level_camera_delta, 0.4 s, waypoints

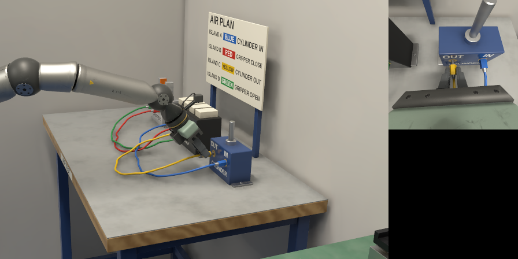R 47 558 1490, 59 79 17, 40 -10 -91, 15. Camera 626, 1 31 95, 100 -3 0

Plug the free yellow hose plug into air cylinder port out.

R508500504500500500486
